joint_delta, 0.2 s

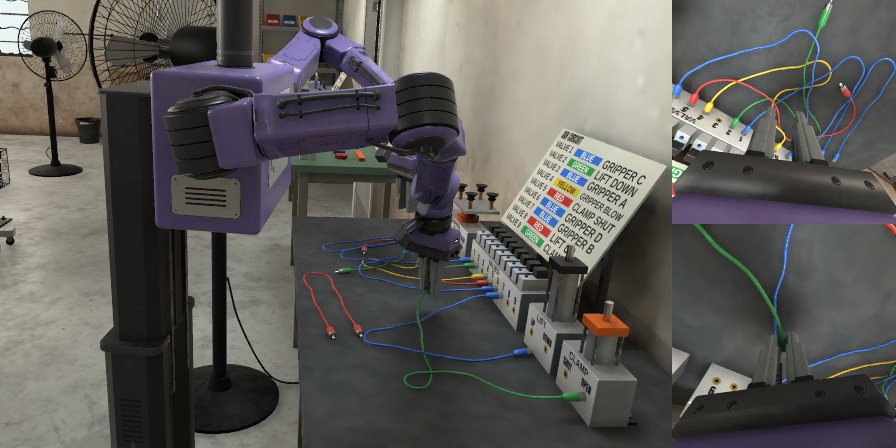R joints 103 3 59 95 -66 -62 48, 425 75 68, 7 11 -99, -83 56 0, 12. L joints 163 63 7 134 -61 -75 107, 378 309 164, 6 4 -100, -61 80 0, 23. Torso joints 826. Base. Camera 305 -1079 541, -6 95 -30, 100 8 5

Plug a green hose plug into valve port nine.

R497490492471501496580488 L492500502499494505501500 T503 B500500500
